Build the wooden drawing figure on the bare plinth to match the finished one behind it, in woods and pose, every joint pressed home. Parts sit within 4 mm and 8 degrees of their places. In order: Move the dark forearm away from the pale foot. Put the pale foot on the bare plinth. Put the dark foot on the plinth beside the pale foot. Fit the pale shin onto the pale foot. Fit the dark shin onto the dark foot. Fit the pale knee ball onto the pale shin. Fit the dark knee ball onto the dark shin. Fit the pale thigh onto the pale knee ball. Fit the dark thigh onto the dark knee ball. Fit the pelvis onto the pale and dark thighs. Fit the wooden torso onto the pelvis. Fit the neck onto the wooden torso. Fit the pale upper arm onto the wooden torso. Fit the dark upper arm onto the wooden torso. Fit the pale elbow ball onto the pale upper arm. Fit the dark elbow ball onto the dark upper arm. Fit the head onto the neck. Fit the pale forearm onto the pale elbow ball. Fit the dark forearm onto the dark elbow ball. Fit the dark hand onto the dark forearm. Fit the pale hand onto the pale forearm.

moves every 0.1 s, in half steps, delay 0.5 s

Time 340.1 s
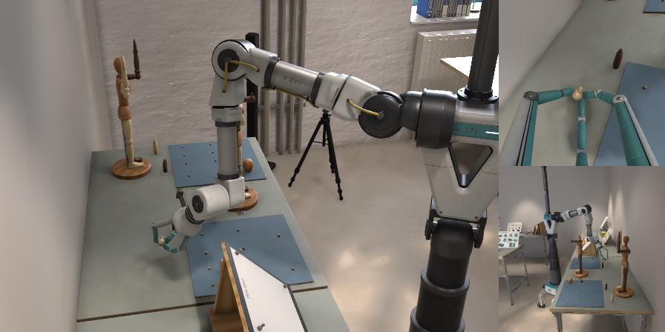C528 R438751600449574543586546522013t500476700i506504700m494504700e494612599

R496526501558450484500
R500528498547460488500
R502520500529476492500
hold
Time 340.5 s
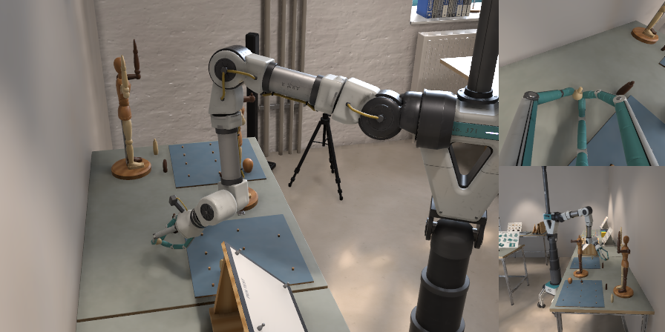C528 R435752603438564545568517571013t500476700i506504700m494504700e491618596

hold
R504498499
hold
hold
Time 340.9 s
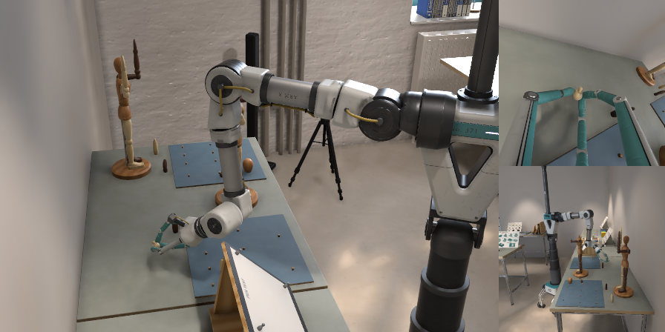C528 R433756603431556545545485588013t500476700i506504700m494504700e490627593

R502500500
R502504500
R502508498
R502510498
R502510500
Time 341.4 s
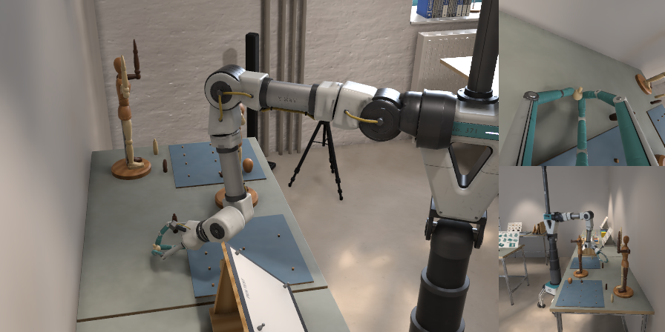C528 R433757603430556545542482589013t500476700i506504700m494504700e489627593

R502510500
R502508500
R502508500
hold
R502502500
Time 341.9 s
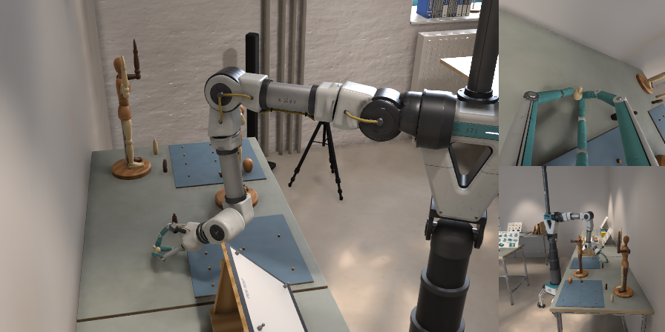C528 R433759603430556545543482589013t500476700i506504700m494504700e489630593

hold
hold
hold
R504498501t500495500i503502500m496502500
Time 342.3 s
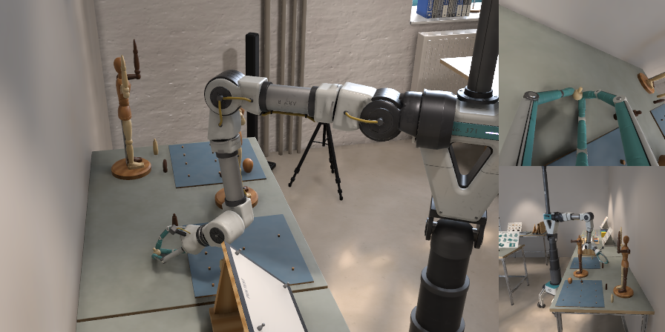C528 R433761603430556545543482589013t500476700i506504700m494504700e489631593

Rt500495499i504503500
Ri504502500m496503500
R502498500t500494499i501501500m496502500
Rt500493500i499499500m497502501
Rt500495501m497500502
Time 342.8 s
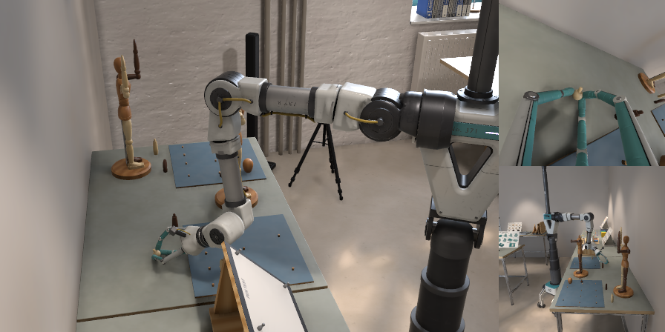C528 R433761603430556545543482589013t500476700i506504700m494504700e489632593

Ri499499500m500498501
Rm501496501
Rm501496501
Rm501496501
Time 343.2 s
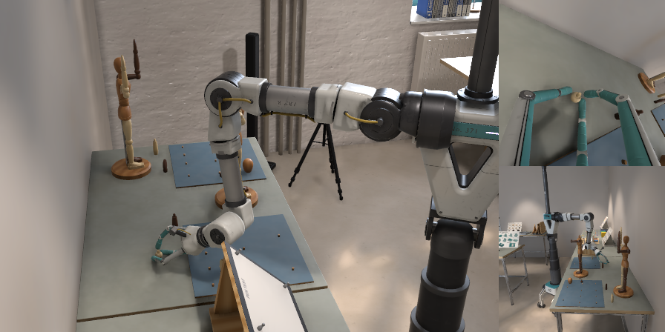C528 R433761603430555545543482589022t500470699i510506700m492506699e489632593

Rm499499500
Rt500499500m498502499
Rm498504499
Rt500498500m498505499
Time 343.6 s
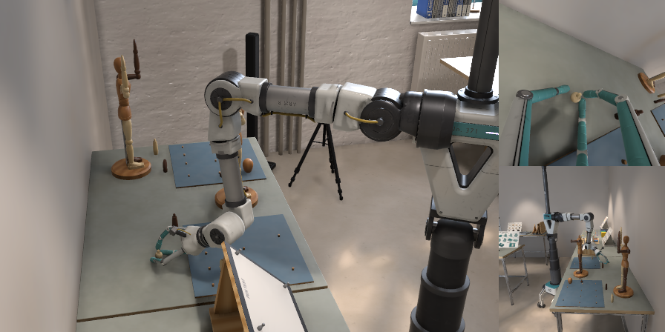C528 R433761603430556545543482589023t500465700i509505700m492504700e489632593

Rm499503500
Rt500498500m500500501
hold
Rm500498500
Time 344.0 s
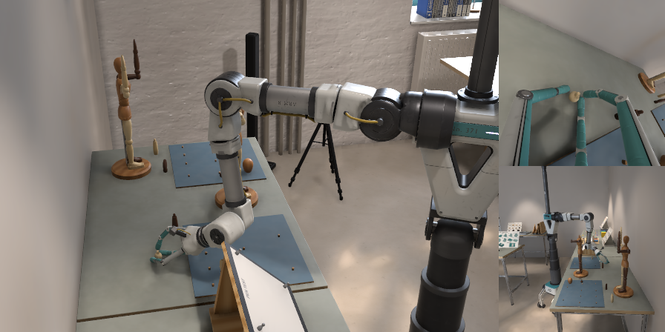C528 R433761603430556545543482589022t500465700i509505700m493503700e489632593

Rm500497500
Rt500500501m500498500
Rm499500500
Rt500501501
hold
R502498500t500500499m500501500
R506494499
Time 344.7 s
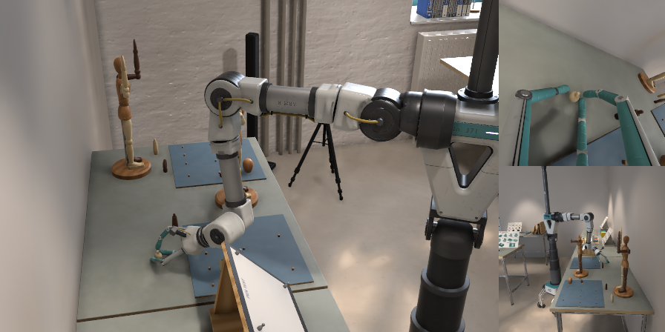C528 R433761603430555545543482589023t500464700i509505700m493504700e489632593

R513486493t500499498
R520476488t500499499
R525466485t500501500m499500500
R531454481i501500500
R535442481t500502500
R535432481i501501500m499501500
R526432487496500493500t500501500e512430510
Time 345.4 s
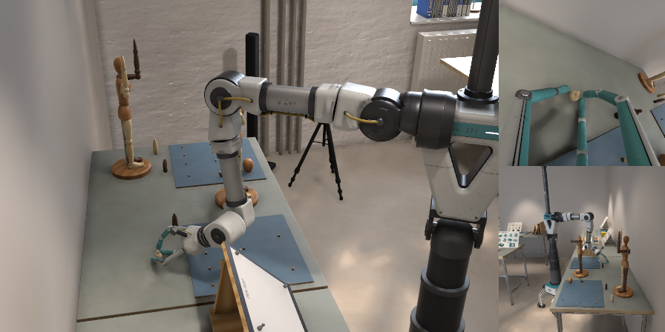C528 R434760602430556545543482589023t500464699i509505700m492505700e489631593

R513438493488500482500e521406514
R504442499482502471500e532388518
R501446504479502466500
R498446502478500462500
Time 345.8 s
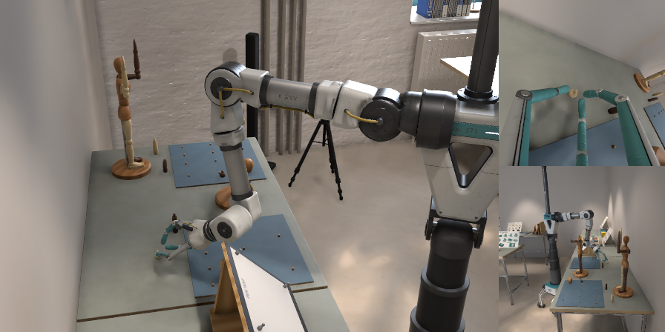C528 R439752599430556545542482589023t500466699i509505700m491505700e490625593

R497446505476500462500
R496448503476500462500
R496448503476500462500
R496456501479500469500
